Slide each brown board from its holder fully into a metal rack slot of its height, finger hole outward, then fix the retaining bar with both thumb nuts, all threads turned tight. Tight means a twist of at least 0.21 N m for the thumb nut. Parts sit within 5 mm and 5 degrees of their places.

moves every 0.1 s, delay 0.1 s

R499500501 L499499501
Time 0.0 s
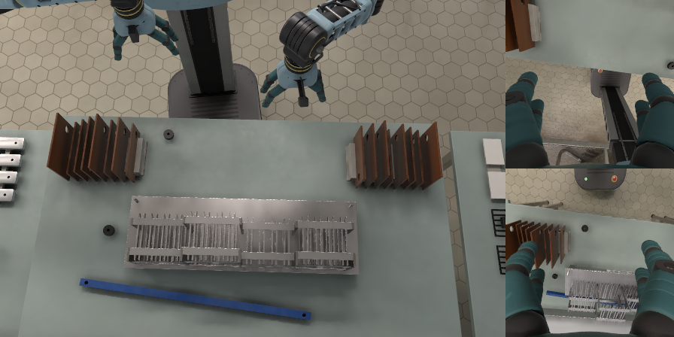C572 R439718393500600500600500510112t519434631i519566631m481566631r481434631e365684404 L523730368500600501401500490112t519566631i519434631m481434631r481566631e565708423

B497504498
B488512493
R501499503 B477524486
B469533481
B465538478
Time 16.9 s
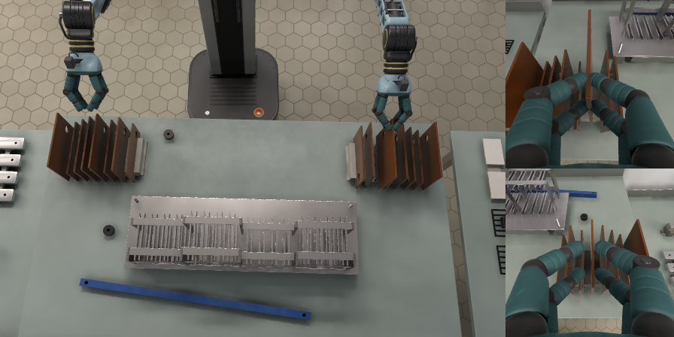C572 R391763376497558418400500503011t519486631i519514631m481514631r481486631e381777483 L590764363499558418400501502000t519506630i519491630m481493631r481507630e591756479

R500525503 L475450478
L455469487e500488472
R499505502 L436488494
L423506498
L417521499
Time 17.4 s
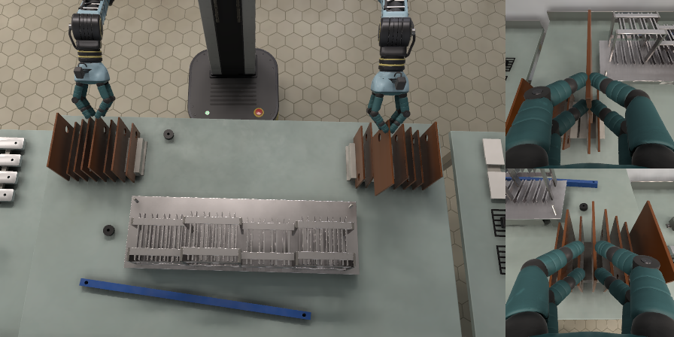C572 R391771376497558418400500503011t519486631i519514631m481514631r481486631e383778487 L575749355500558418400502501000t519506630i519491630m481493631r481507630e591752466

L417532501
L418538503
L419538504e464530483
L418532504e460528480
L416525503e454525476
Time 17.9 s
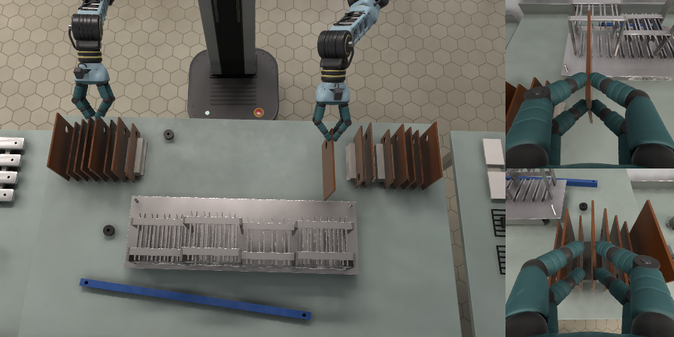C572 R391771376497558418400500503011t519486631i519514631m481514631r481486631e383778487 L542763355500558418400502501000t519505630i519491630m481493631r481507630e577764459

L413518504e448522473
L410512506t500477486m500535473e443518473
L410507508e441514473
L414503508e441509476
L426501507e448504479
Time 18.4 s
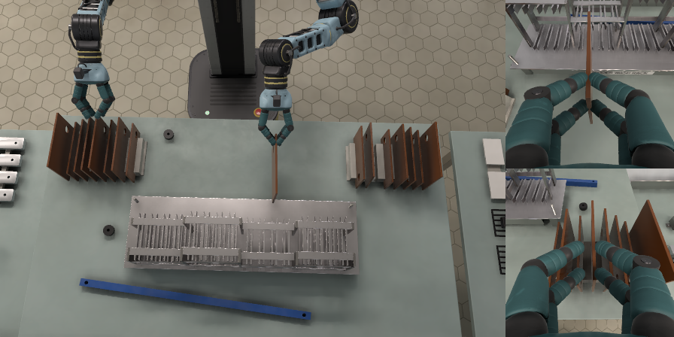C572 R391771376497558418400500503011t519486631i519514631m481514631r481486631e383778487 L507770356500558418400502501000t519505630i519491630m481493631r481507630e555772448

L443500505
L463500503
L481499502
hold
hold
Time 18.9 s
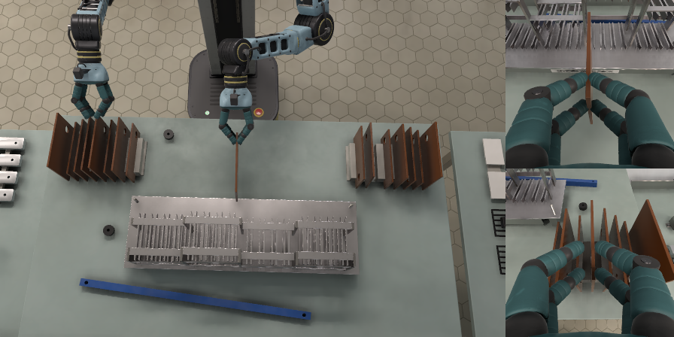C572 R391771376497558418400500503011t519486631i519514631m481514631r481486631e383778487 L488771357500557418400502502000t519505630i519491630m481493631r481507630e543772444

hold
hold
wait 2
R500499503
R499499504
R498498505 L502499501
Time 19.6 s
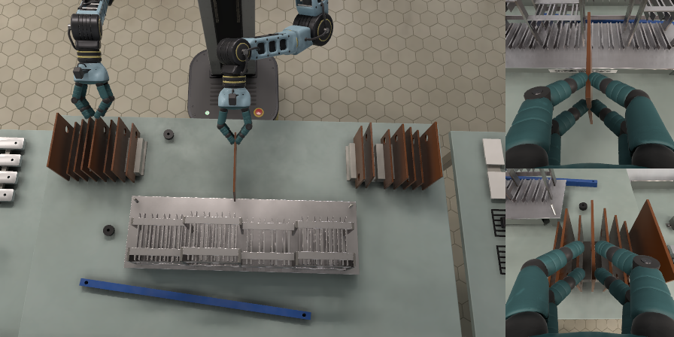C572 R391771377497558418400500503011t519486631i519514631m481514631r481486631e383778487 L487771357499557418400502502000t519505630i519491630m481493631r481507630e543772444

R498498505
R498498504 L502499501
hold
hold
hold
R500507500500501501500 L500502493499500499500
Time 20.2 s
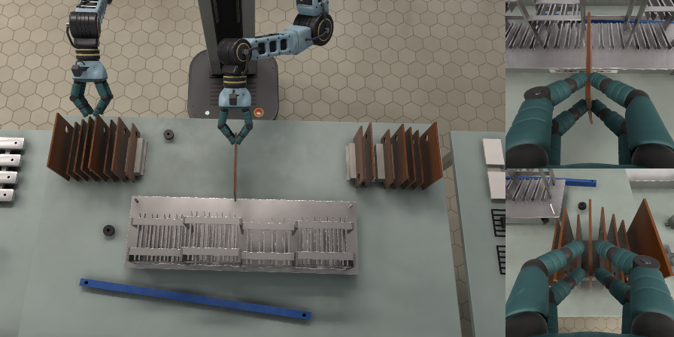C572 R390771378497558418400500503011t519486631i519514631m481514631r481486631e382778488 L488771357499557418400502502000t519505630i519491630m481493631r481507630e544772444

R500515498 L499504485499501498500
R500523497500501502500 L499507476499501498500
R500527497500501502500 L499507470499501498500
R500526498 L499506468e492488486
R501522498 L499503468t500478486m500535472
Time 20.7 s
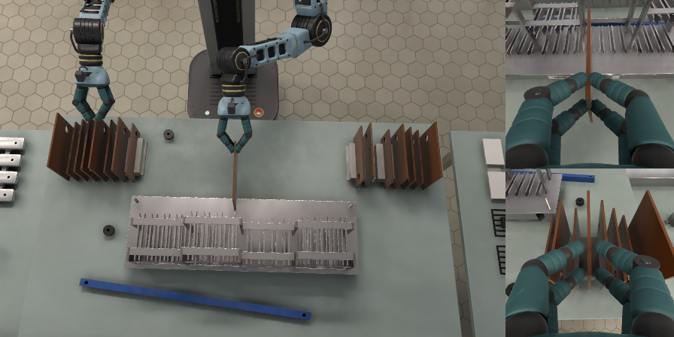C572 R389778376495558418400498505011t519486631i519514631m481514631r481486631e385779491 L487773348500556417400504503000t519505630i519491630m481493631r481507630e541769440

R502514499 L499503469
L498502469
L498502463
L498502456
R500500500 L500502450
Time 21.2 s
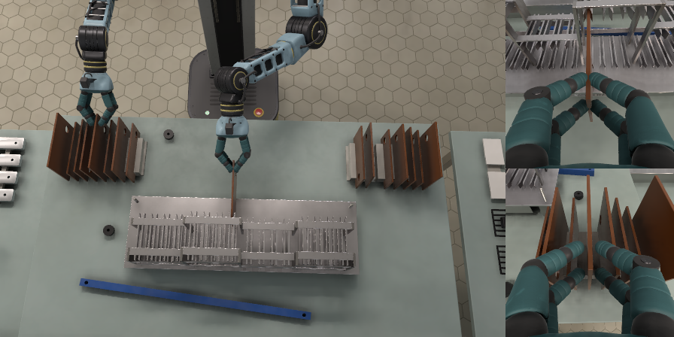C572 R390783376495557418400498505011t519486631i519514631m481514631r481486631e386779492 L486773334501556417400505503000t519505630i519491630m481493631r481507630e535763433

L501502448
L502501455
L502501466t499479487i500536473
L502500476
L502500483
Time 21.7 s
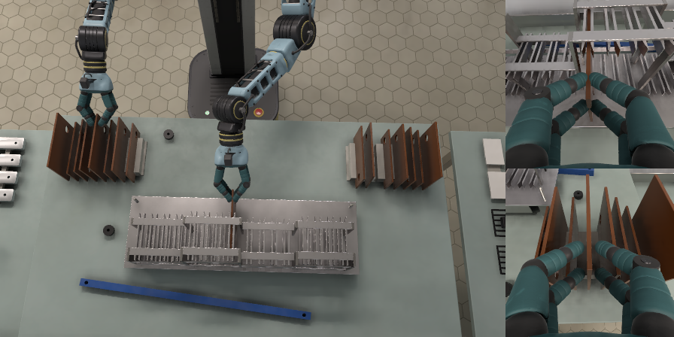C572 R389783376495558418400498505011t519486631i519514631m481514631r481486631e386779492 L486773316501556417400505503000t519506630i519491630m481493631r481507630e526752426

L502500490
hold
hold
hold
hold
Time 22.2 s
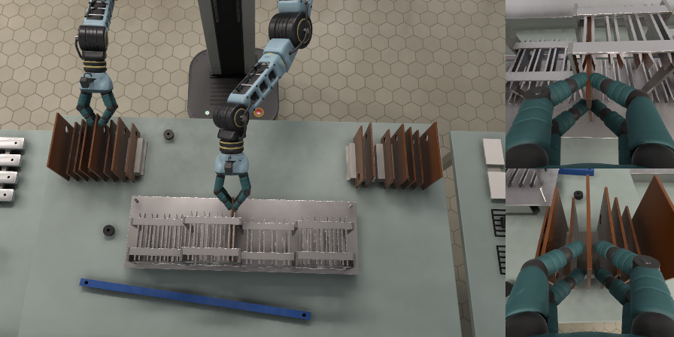C572 R389783376495557418400498505011t519486631i519514631m481514631r481486631e386779492 L486773313500556417400505503000t518506630i519492630m481493631r481507630e525749425

hold
hold
R501500499
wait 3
Rt500504500i500495500m500495500r500505500 Lt500484491i500529481m500529480r500472481
Lt500494498i500511495m500511495r500490495
Rt500504500i500495500m500495500r500505500 Lt500501500i500499500m500499500r500501500
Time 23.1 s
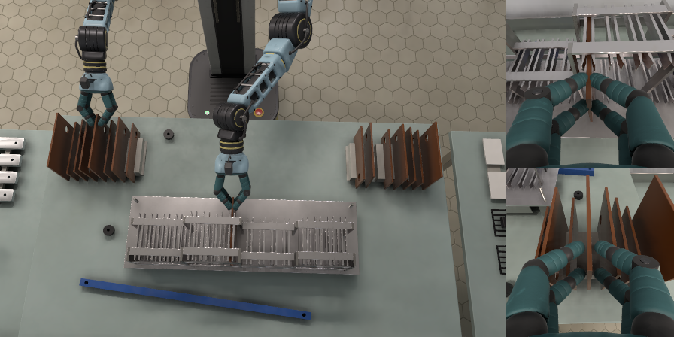C572 R389783376495557418400498505005t519489631i519511631m481511631r481489631e386779492 L486773313500556417400505503000t518506630i519491630m481493631r481508631e525749425

Rt500504500i500494500m500494500r500505500 L501501497t500503500i500497500m500497500r500503500
Rt500505500i500499500m500494500r500501500 Lt500505500i500495500m500495500r500505500
Rt500505498i500491496m500491496r500509496 Lt500510500i500490500m500490500r500510500
Rt500514492i500476486m500477486r500524486 Lt500510501i500492500
Rt500522485i500465474m500466474r500535474 L501498503t500506501i500496500m500494500r500505500
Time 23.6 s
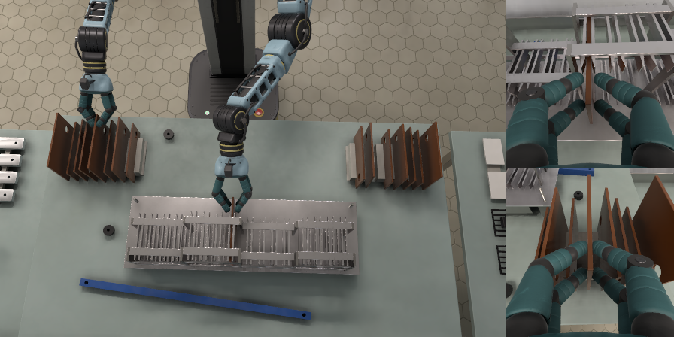C572 R389783375495558418400498505000t519492631i519508631m481507631r481491631e386779492 L486774312500556417400505503018t518516630i519482631m481483631r481517631e524748424

R501498502t500524484i500464472m500464472r500537472 L502498504m500498500
R502491500t500523486m500465473 L501497510e509505501
R502480498i500465473r500536473 L502495518501500501500
R500463492e489496475 L504491535501500503500
R499448487e485492461 L510489548501500504500
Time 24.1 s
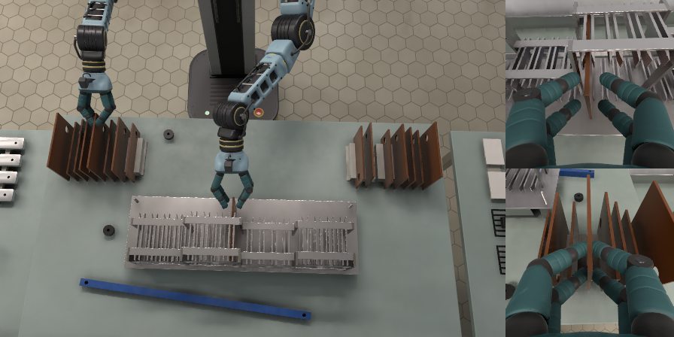C572 R390779374495558419400498505000t519493630i519507631m481507631r481492631e385779489 L486772317500557418400504503021t518518631i519481631m481481631r481518631e529753426

R501433478499500500500e482487443 L527490550
R504426471e485481430 L546493544501500503500
R512432469e491479429 L565496534
R521444473e499479437 L579497526
R539463481e509486451 L586497524
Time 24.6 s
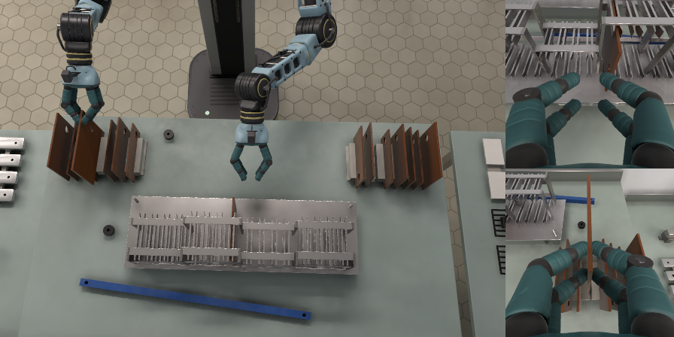C572 R392753363495558419400498505000t519493630i519507631m481507631r481492631e380772463 L505769333497557418400500503021t518518631i519481631m481481631r481518631e550764437

R557479488e520493460 L588496525
R574494492e530499466 L589495524
R584503493e538502469 L590495521
R587513493e542504475 L590497519
R586520494e544506482 L590498519
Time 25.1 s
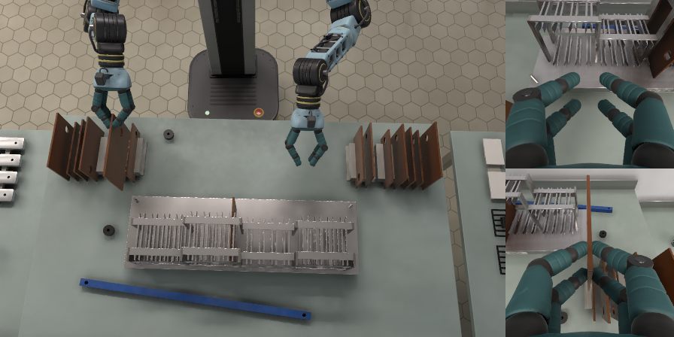C572 R420750359494558419400498506000t519493630i519507631m481507631r481492631e392771449 L540769342497558418400499503021t518518631i519481631m481481631r481518631e574763452

R585527496e545506487 L588499522
R583531497e545506491 L586499525
R579534499e544506495 L584500527
R572534501e541505498 L583500528e532469544
R557530502e532503500 L582502530
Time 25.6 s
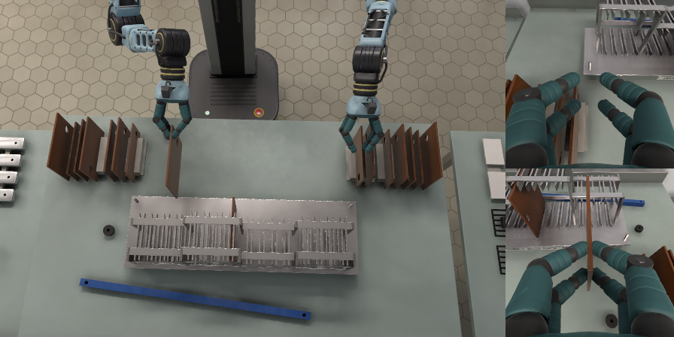C572 R454763357494557418400498506000t519493630i519507631m481507631r481492631e410773445 L576769352497558418400499503020t518518631i519481631m481481631r481518631e592752472

R539524501 L581502532
R521515501 L580503533
L580503532
L578503531
L573503529
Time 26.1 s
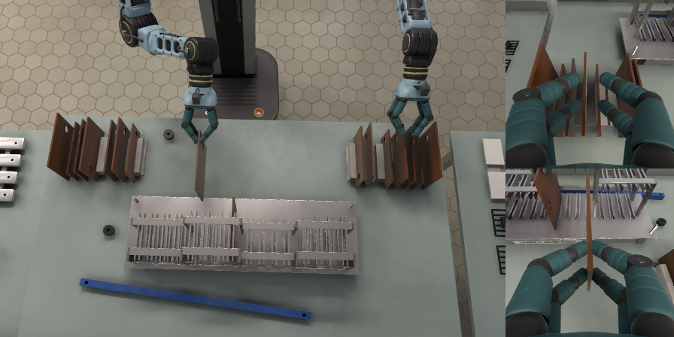C572 R464769357495557418400498505000t519493630i519507631m481507631r481492631e416774445 L609771365497557418400499504020t518518631i519481631m481481631r481518631e597745486

L558502523
Rt500522487m500465472 L542502516
L523501510
hold
hold
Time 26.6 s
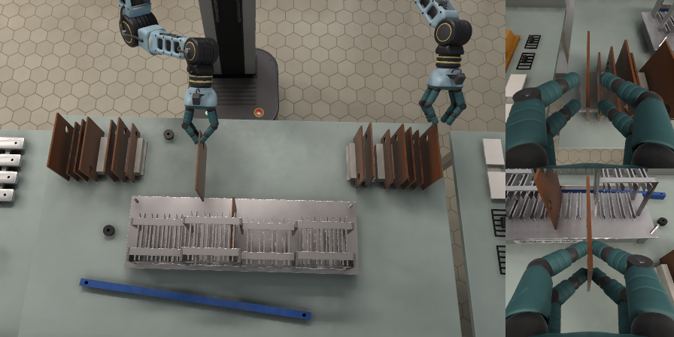C572 R464769357495557418400498505000t519493630i519507631m481507631r481492631e415774445 L626772371497557418400500503020t518518631i519481631m481481631r481518631e597746487

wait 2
L499499501
L499499501
R498499502
hold
R497499502
hold
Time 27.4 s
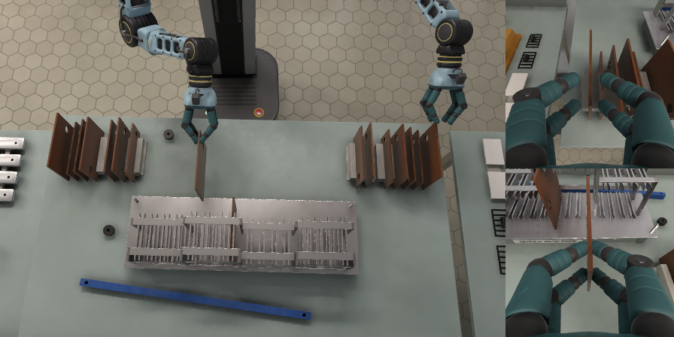C572 R464769357495557418400498505000t519493630i519507631m481507631r481492631e415774446 L626772371497558418400500503020t518518631i519481631m481481631r481518631e597746486

hold
hold
R499503495 L499506499499500499500t500496500i500503500m500505500r500496500
R499507488 L498514496499499498500i500504500
R497510480500501501500 L498522495
R496510474 L498526494500499498500t500497499i500503499m500504499r500496499
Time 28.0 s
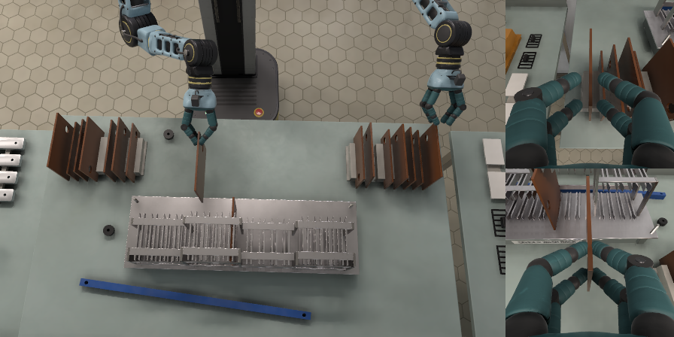C572 R464771354495558418400498505000t519493630i519507631m481506631r481492631e416773445 L626774370498557418400501503015t518515631i519484631m481485631r481515631e596747486

R496508471500500501500 L498525495t500493497i500509497m500510496r500490496
R498504471 L498521497t500499500i500501500m500499500r500500501
R499502473e505487485 L498513499t500502501i500499501m500498501r500502501
R498501474 Li500497502m500495502r500504502
R497502473500500500500 Lm500498501
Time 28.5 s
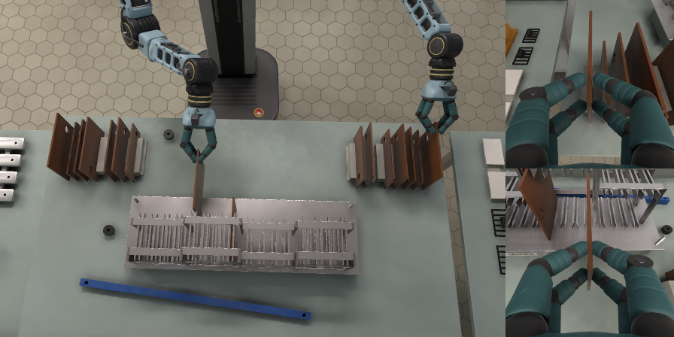C572 R463773343493557418400496506000t519493630i519507630m481507631r481492631e418769439 L626783368500557418400502502009t518513631i519487630m481488630r481512631e595750484

R496502469 L499500500
R496502462
R496502455
R496501453
R497501456
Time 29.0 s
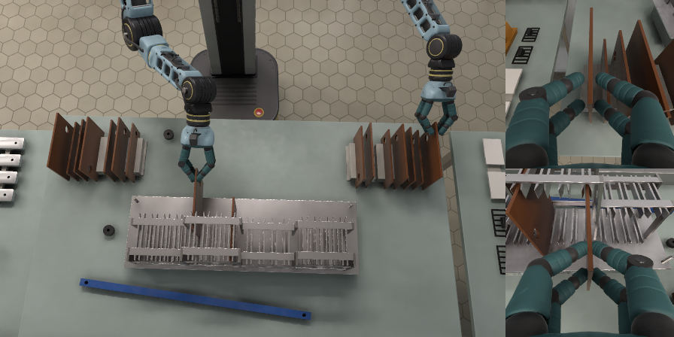C572 R462773328493557418400496506000t519493630i519507630m481507631r481492631e423760431 L626784368500557418400502502011t518514631i519486631m481486631r481514631e595750483

R497501464
R498501472
R498501480
R499502485t500521487m500464471
hold
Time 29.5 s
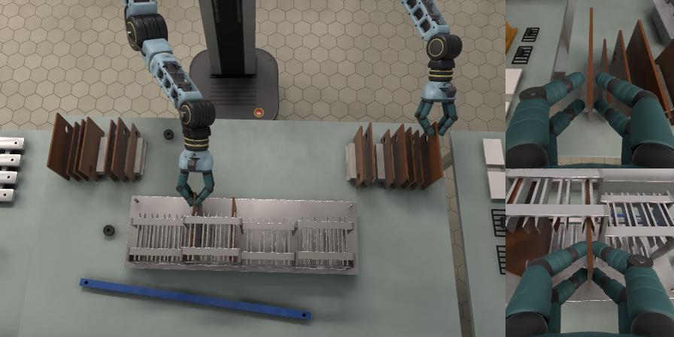C572 R462773315493557418400496506000t519493630i519507630m481506631r481492631e429750426 L626784368500557418400502502011t518514631i519486631m481486631r481514631e595750483

R499502496
hold
hold
hold
hold
hold
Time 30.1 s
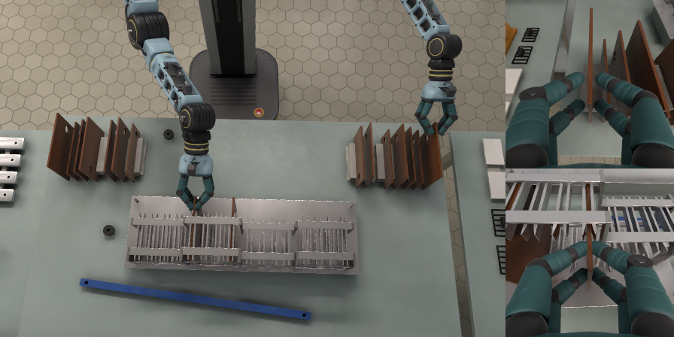C572 R462773313493557418400496506000t519493629i519507630m481506631r481492631e429749425 L626784368500557418400502502011t518514631i519486631m481486631r481514631e595750483

L498499500
L497499500
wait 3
Rt500518490i500469479m500468476r500532478 Lt500497500i500503500m500504500r500496500
Rt500508497i500486493m500485492r500515493 Lt500495500i500505500m500505500r500495500
Rt500499500i500501500m500501500r500499500 Lt500495500i500505500m500505500r500495500
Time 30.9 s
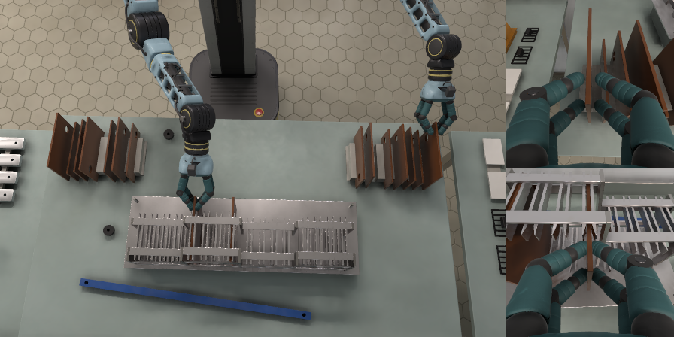C572 R462773313493557418400496506000t519493630i519507631m481507631r481492631e429749425 L625784368500557418400502502007t518511631i519488631m481489631r481511631e595750483

Rt500497500i500503500m500503500r500497500 Lt500495500i500505500m500505500r500495500
Rt500495500i500504500m500504500r500495500 Lt500495500i500505500m500501500r500497500
Rt500490501i500509500m500510500r500491500 Lt500493496i500512494m500512494r500488494
Ri500509500m500510500r500492500 Lt500484490i500526484m500527484r500474484
Rt500495501i500506500m500507500 Lt500476483i500537471m500537472r500464472
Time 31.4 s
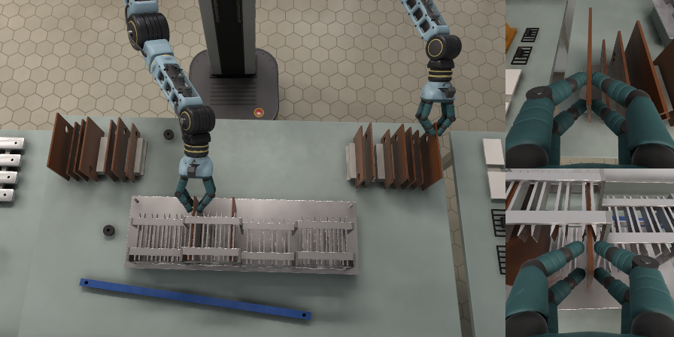C572 R462774312493558419400496506017t519483631i519516631m481516631r481484631e430749425 L625784367500557418400502502000t518507630i519492631m481492631r481508631e595750484

Rr500498500 L499498502t500476485i500535473
R499498508 L499491501t500477486
R498496515500499499500 L499482499r500466474
R498493531500499498500e480528513 L498467494
R496490547499499497500e473538521 L497453489
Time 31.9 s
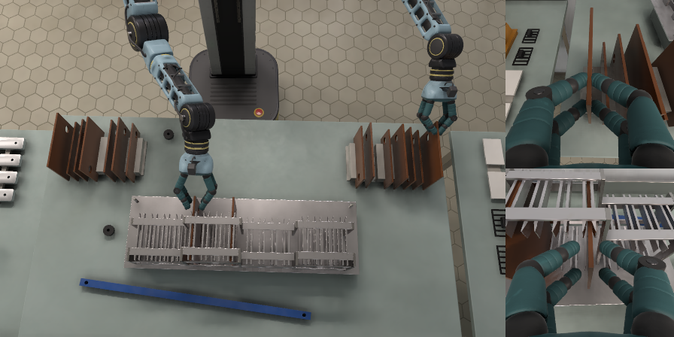C572 R462773316494558418400497505021t519482631i519518631m481519631r481482631e427753427 L626780367500558418400502502000t518507630i519492630m481493630r481507630e596748483

R485490555499499497500 L496438479
R469491555 L496429471
R449493550500499499500 L493431470
R433495546e445526534 L487439474
R425496545e441520537 L469455484
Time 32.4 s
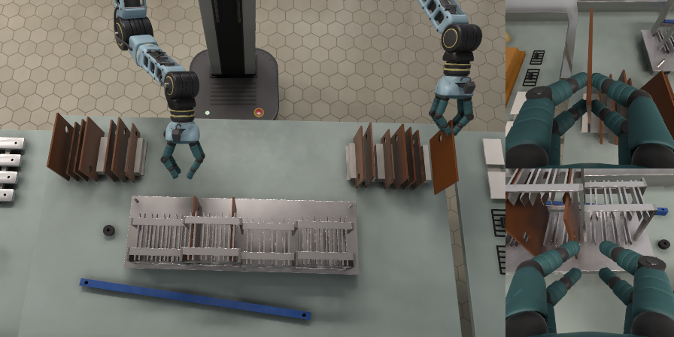C572 R449769337497557418400500503021t519482631i519518631m481519631r481482631e409769440 L623755356499558419400502502000t518507630i519492630m481493630r481507630e599737473

R424497545e441514541 L450471493
R423498544e442509544 L431487500
R421499542e443503547 L418497504499500500500e503493509
R418502541e443497552 L411500504e500501500
R417504541e445491558 L409499502e495512489
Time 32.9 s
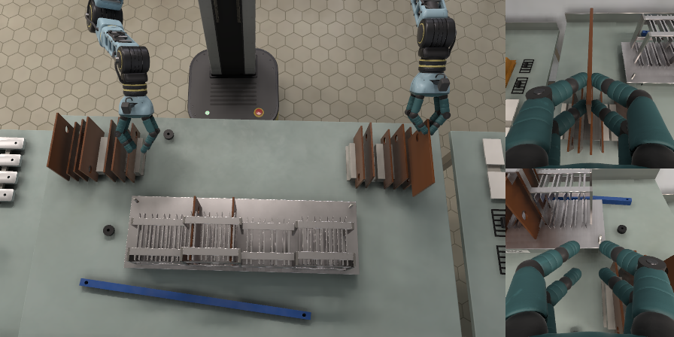C572 R417769354498557418400501503021t519482631i519518631m481519631r481482631e385773458 L598748354501558418400503501000t518507630i519492630m481493630r481507630e600733474

R418504540e450485561 L410501500e488524478
R420504538e457481561 L411505499e482532470
R421503537e465478560 L412515500e477537468
R422503536e473478557 L412524501e472540468
R424501534 L415533504e468541472
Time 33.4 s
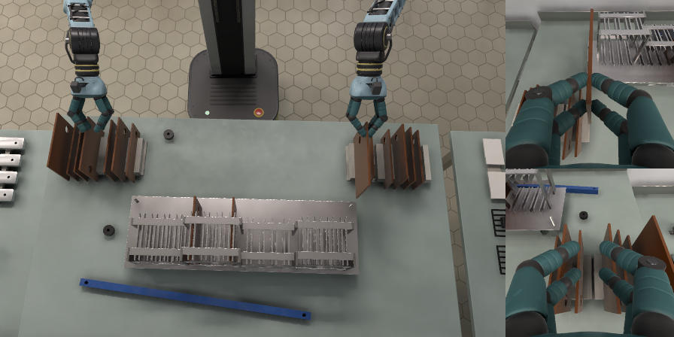C572 R385771369498557418400501503021t519482631i519518631m481519631r481482631e367766484 L562753353501558419400503501000t518507630i519492630m481493630r481507630e593745464

R428501530 L417539506e464541475
R440500525 L418537507e460539475
R456500519 L417530506e454536472
R473500512 L415520504e448531468
L413513503e442525466
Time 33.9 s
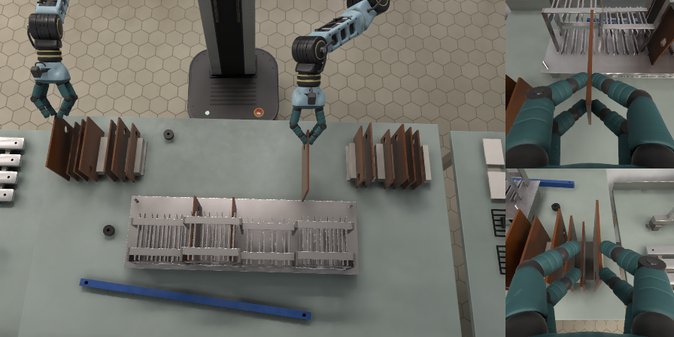C572 R362772378498557418400500503021t519482631i519518631m481519631r481482631e364761497 L528767354500558418400502501000t518507630i519492631m481492630r481507630e577761453

R495500503 L411507503e438519466
L411503504e435513468
L413502505t500478487i500535473e435508471
L418502505e436503476
L433502504e447500482
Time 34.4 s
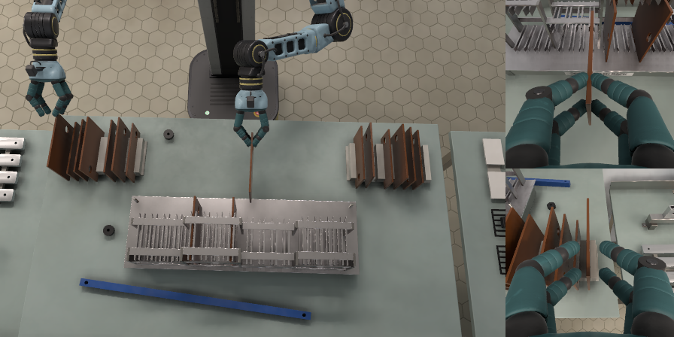C572 R361772378497557418400500504021t519482631i519518631m481519631r481482631e364761498 L492770355501558418400503501000t518507630i519492630m481492630r481507630e551766440

L452501504e461498488
L472500503
hold
hold
hold
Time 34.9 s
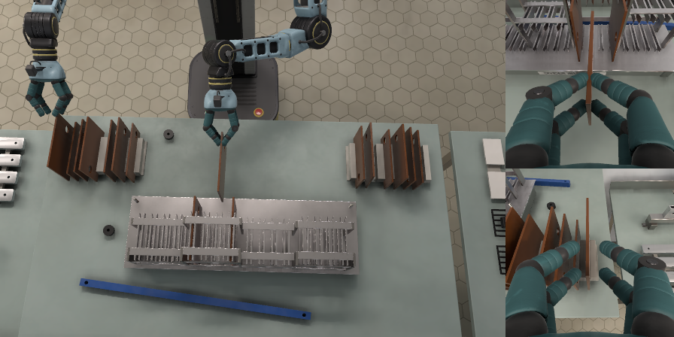C572 R361772378497557418400500504021t519482631i519518631m481519631r481482631e364761498 L479770355500558418400503501000t518507630i519492630m481492630r481507630e541766437

hold
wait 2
L502499502
R503499501 L503500502
L504500502
hold
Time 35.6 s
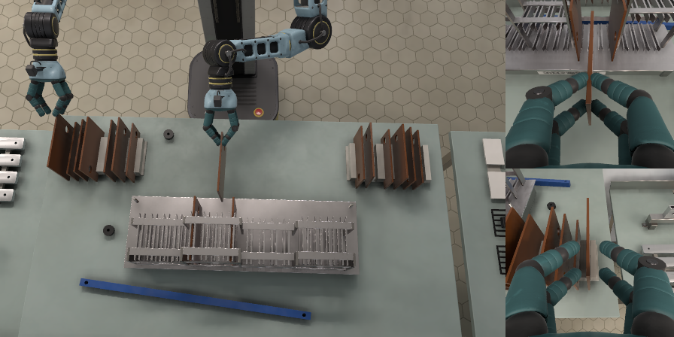C572 R361772378497557418400500504021t519482631i519518631m481519631r481482631e364761498 L479770355500558418400502502000t518507630i519492630m481492630r481507630e541766437

hold
hold
R501500501t500501500i500499500m500499500r500501500 L501499500
R501505501t500503499i500496499m500495499r500504499 L501501494500499500500
R502511499500501501500t500511496i500484494m500483494r500517494 L502504486
R502519498t500503499i500496499m500496499r500504499 L502507477500498500500
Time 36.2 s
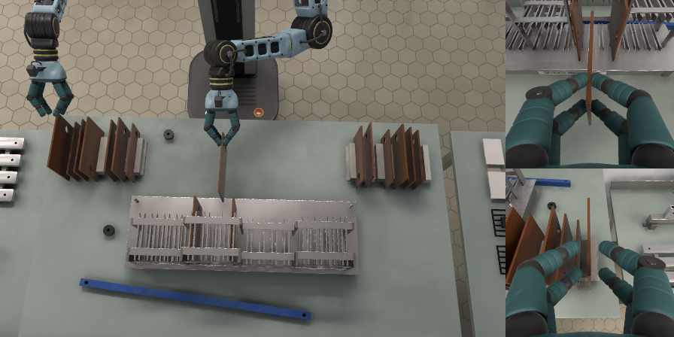C572 R361773378497557418400500504016t519484630i519516630m481516631r481484630e365762498 L479771354501558418400502501000t518507630i519492630m481492630r481507630e541766436

R502523498500501502500t500510496i500484493m500484493r500516493 L503508472t500479488i500536472
R502524498t500516492i500477487m500476486r500523486 L502505469499499501500
R501522499i500477487m500476486r500524486 L501503469e490488489
R501518499t500509496i500486493m500481490r500518491 L500501469e489486487
Rt500507497i500490495m500485492r500515493 L498501466e488484486
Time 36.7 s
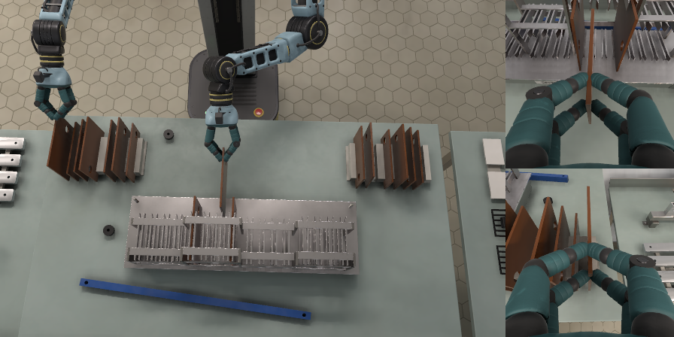C572 R362779378495556417400498505000t519493627i519503626m481508627r481493627e367764498 L480773343502557418400502499000t518507630i519493630m481492630r481507630e536762433

Rt500505498i500492496m500487494r500512495 L497502459
Rt500504498i500494497m500489495r500511495 L498503453
Rt500500501i500500501m500495499r500504499 L499503449
L499503448
Rt500502500i500499500m500494498r500506498 L499503455
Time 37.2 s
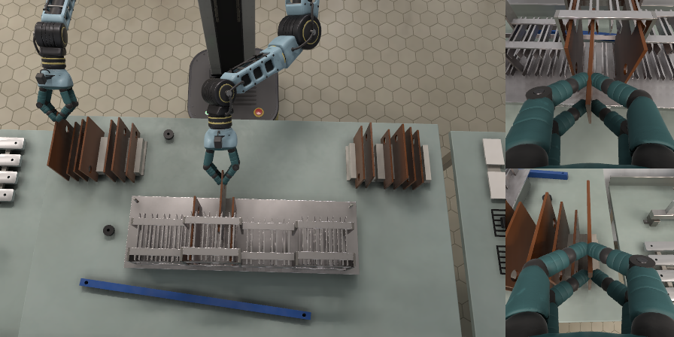C572 R362781377495556418400498505000t519491628i519504626m481509628r481492628e367764498 L479773325501557418400502499000t518507630i519493630m481492630r481507630e527752426

Rt500495502i500511505m500506503r500494503 L500502465
Ri500513506m500507504r500493504 L500501475
Rt500496502i500515506m500507503r500492504 L500501481
Ri500512505m500503501r500496502 L501501488
Ri500502501m500500499r500499500
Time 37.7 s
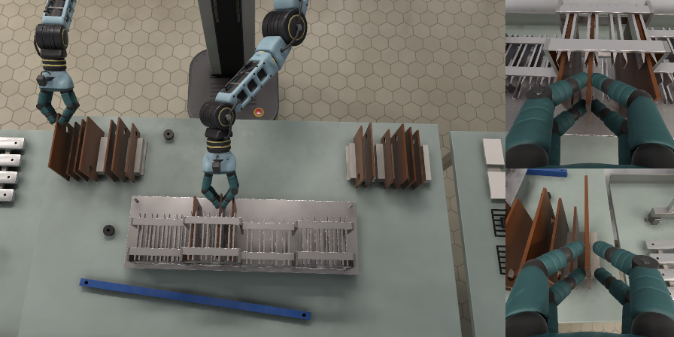C572 R361784377495557418400498505013t519486631i519516632m481515631r481485632e367764497 L478773313501557418400502500000t518507630i519493630m481492630r481507630e519743423

Ri500497499m500499499r500501499
Rm500499500
hold
hold
hold
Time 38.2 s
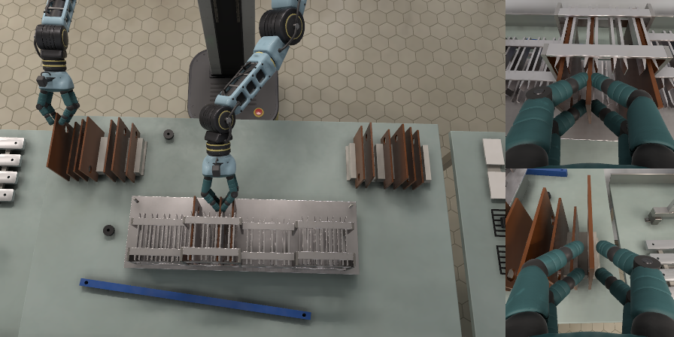C572 R362783377495557418400498505012t519486631i519515631m481514631r481486631e367764498 L479773312501557418400502500000t518507630i519493630m481492630r481507630e519742423

hold
R501500500
hold
hold
hold
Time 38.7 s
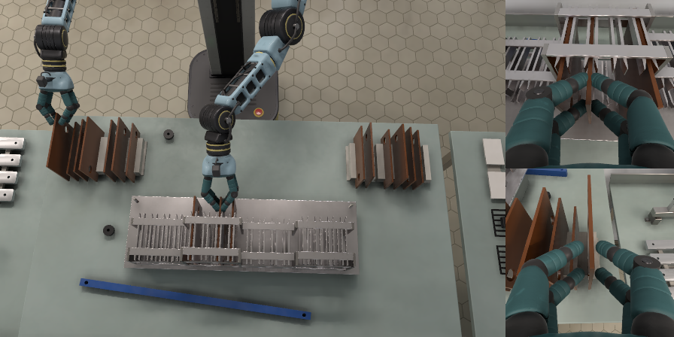C572 R362783377495557418400498505012t519486631i519514631m481514631r481486631e367764498 L479773312501557418400502500000t518507630i519493630m481492630r481507630e519742423

hold
hold
hold
Rt500505500i500494500m500495500r500504500 Lt500489495i500520488m500521488r500481489
Lt500499500i500499500m500499500r500499500
Rt500505500m500495500r500504500 Lt500502500i500498500m500498500r500502500
